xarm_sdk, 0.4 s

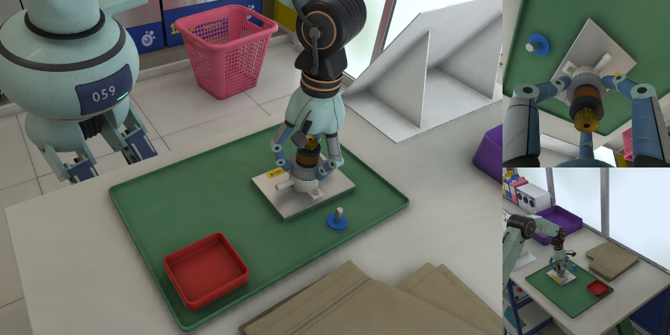R 572 52 65, 0 0 -100, -98 22 0, 50, tips 0 -33 146, 29 16 146, -29 17 146. Camera 822 -419 531, -46 58 -68, 77 64 3
arm.set_servo_cartesian([571.6, 52.4, 64.7, 179.8, -0.1, -102.5])
arm.set_gripper_position(302)
arm.move_thumb(0.0, -33.1, 145.9)
arm.move_index(29.1, 16.2, 145.8)
arm.move_middle(-28.9, 16.7, 145.9)

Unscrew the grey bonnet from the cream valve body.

arm.set_servo_cartesian([570.6, 51.6, 64.8, 179.8, -0.1, -96.4])
arm.set_gripper_position(287)
arm.move_thumb(0.0, -34.3, 146.0)
arm.move_index(30.3, 17.1, 145.9)
arm.move_middle(-29.8, 18.0, 145.9)
